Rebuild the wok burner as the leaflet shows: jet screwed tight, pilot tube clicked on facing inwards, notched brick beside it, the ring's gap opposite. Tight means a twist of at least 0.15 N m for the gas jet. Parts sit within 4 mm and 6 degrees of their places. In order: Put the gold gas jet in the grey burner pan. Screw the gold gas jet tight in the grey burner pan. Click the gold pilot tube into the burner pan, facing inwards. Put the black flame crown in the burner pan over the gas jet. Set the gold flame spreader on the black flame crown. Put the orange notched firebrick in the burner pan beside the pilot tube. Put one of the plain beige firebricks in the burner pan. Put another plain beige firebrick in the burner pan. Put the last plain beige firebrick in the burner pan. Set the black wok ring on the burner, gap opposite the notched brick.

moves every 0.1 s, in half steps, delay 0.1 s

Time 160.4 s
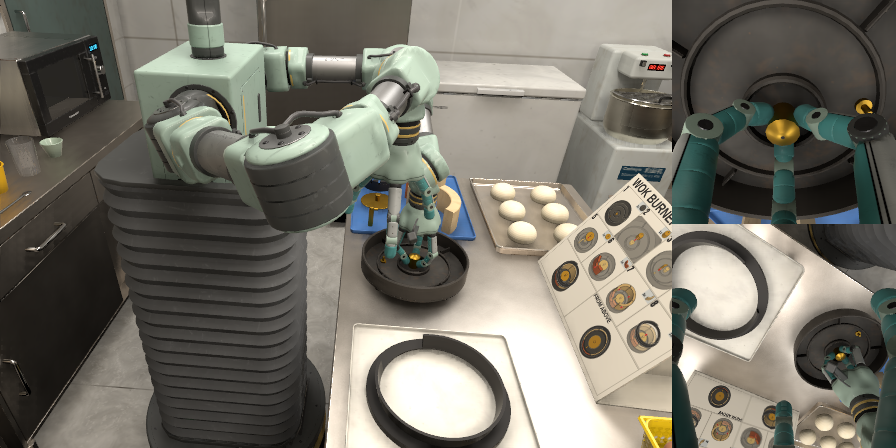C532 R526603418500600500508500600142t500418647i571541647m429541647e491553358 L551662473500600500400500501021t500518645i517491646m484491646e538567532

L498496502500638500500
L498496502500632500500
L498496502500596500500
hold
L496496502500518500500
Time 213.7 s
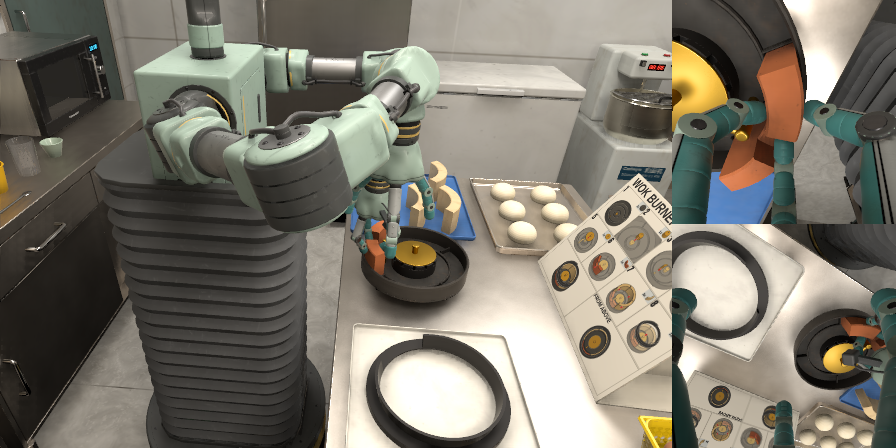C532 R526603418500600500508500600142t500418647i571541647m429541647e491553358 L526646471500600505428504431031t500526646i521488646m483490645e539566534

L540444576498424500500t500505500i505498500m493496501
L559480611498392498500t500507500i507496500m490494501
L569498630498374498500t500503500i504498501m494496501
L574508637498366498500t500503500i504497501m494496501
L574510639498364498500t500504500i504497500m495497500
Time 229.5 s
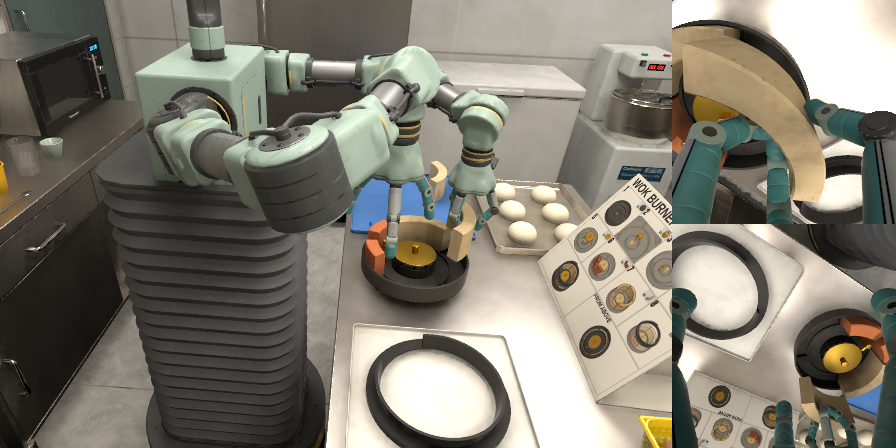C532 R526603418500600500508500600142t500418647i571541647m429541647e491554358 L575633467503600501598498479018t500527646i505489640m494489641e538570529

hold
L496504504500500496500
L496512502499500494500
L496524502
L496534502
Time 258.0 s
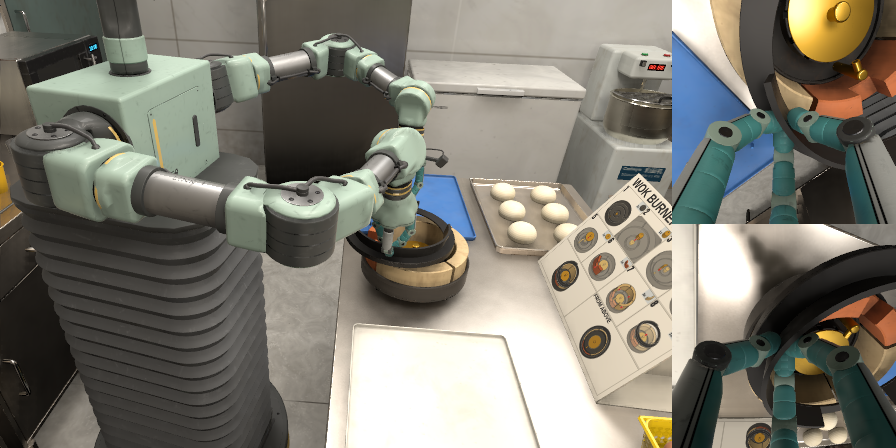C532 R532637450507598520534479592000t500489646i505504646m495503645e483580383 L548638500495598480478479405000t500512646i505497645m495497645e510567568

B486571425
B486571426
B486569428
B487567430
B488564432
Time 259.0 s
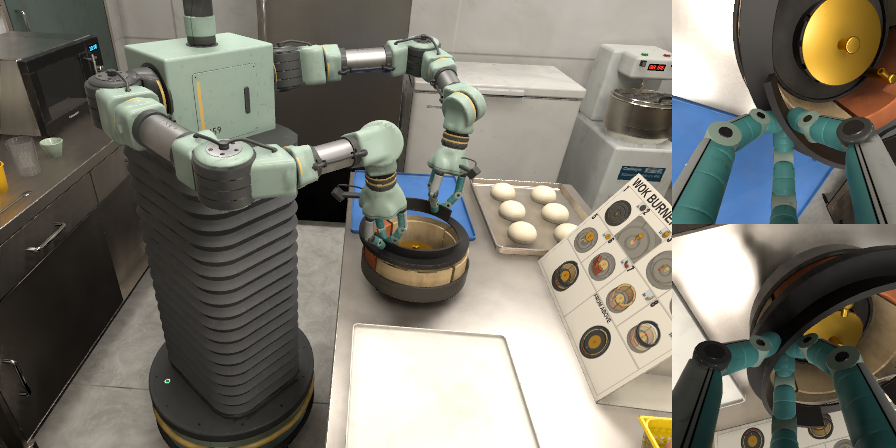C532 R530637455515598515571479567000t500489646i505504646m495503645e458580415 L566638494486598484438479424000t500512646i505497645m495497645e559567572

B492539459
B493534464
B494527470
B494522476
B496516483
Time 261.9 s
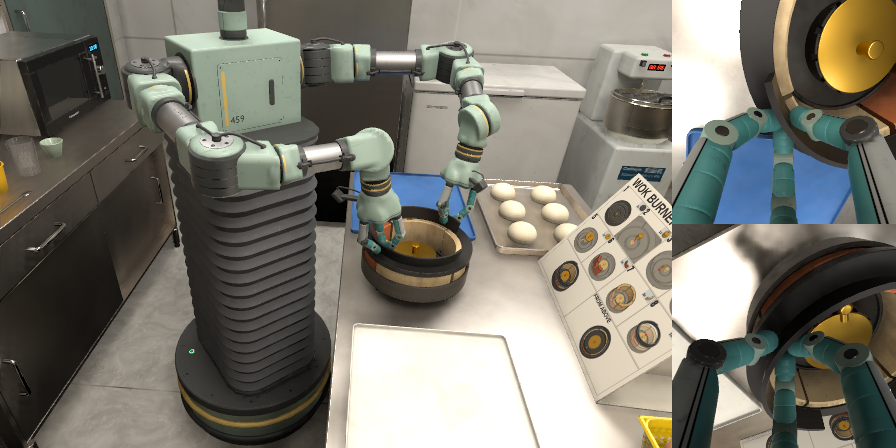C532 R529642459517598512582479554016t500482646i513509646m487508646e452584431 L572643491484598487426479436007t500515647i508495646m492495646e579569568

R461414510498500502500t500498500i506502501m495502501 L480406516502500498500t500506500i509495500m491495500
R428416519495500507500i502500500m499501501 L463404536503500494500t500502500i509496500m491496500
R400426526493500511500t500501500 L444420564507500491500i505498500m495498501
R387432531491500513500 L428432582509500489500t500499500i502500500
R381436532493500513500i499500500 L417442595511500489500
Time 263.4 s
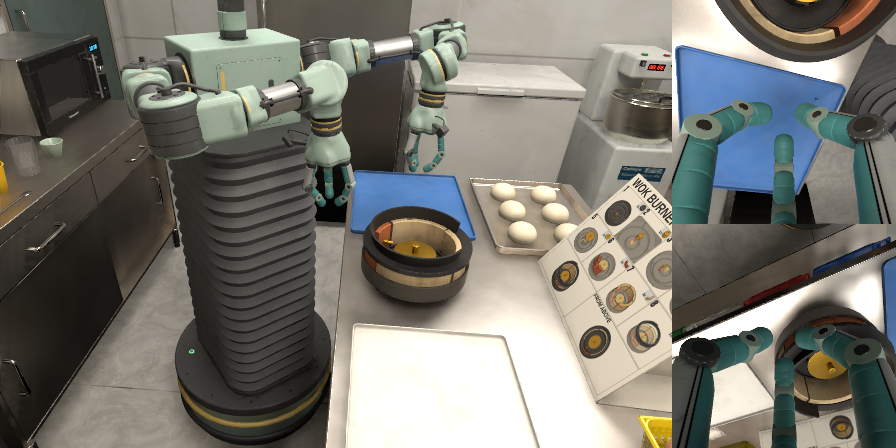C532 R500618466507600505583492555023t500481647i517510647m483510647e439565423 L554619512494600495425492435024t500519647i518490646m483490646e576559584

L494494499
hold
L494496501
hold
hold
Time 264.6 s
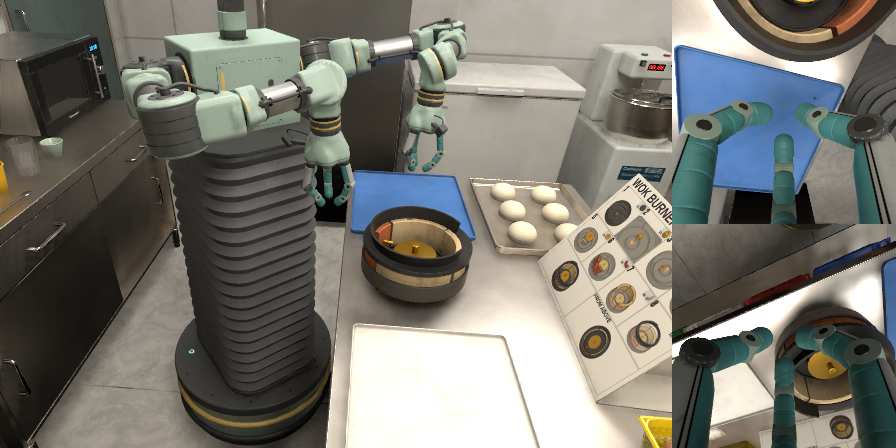C532 R500618466507600505583492555023t500481647i517510647m483510647e439564423 L554619512494600495425492435024t500519647i518490646m483490646e576559583

done
